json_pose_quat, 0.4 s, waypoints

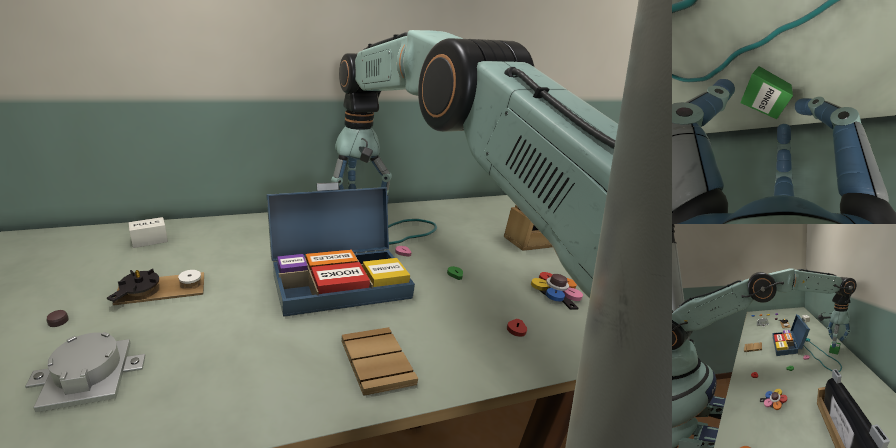R 662 -7 61, 0 -1 -100, 66 75 0, 60, tips 0 -68 146, 20 12 147, -20 11 146. Base. Camera -95 313 386, 84 -31 -44, -33 -94 4
{"arm": {"position": [0.662, -0.007, 0.061], "rotation": [0.003, 0.352, 0.936, -0.003], "gripper": 0.060, "thumb": [0.000, -0.068, 0.146], "index": [0.020, 0.012, 0.147], "middle": [-0.020, 0.011, 0.146]}, "base": [0.000, 0.000, 0.000]}

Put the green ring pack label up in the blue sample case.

{"arm": {"position": [0.663, -0.007, 0.036], "rotation": [-0.003, 0.352, 0.936, 0.000], "index": [0.021, 0.012, 0.146], "middle": [-0.020, 0.012, 0.146]}}
